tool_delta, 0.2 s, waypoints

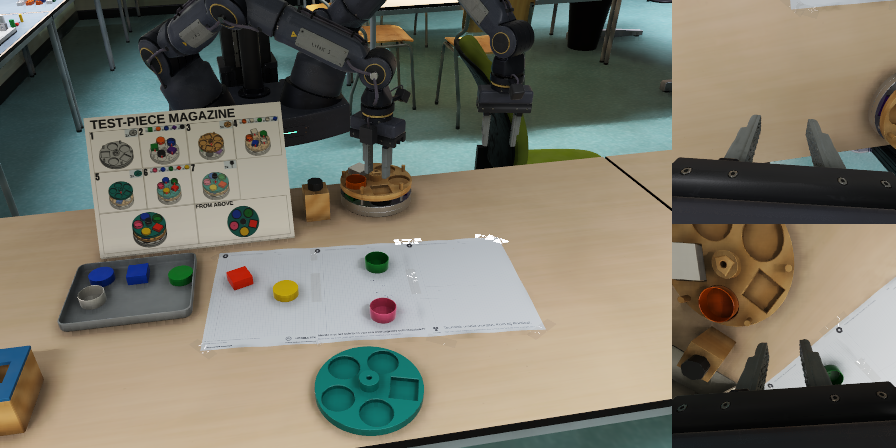R 72 582 1146, 0 100 0, 80 0 -60, 34. L 348 552 1217, 0 100 0, -99 0 11, 49. Base. Camera 722, -2 53 85, 100 3 0

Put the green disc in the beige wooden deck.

R451496501500500509504 L500500500
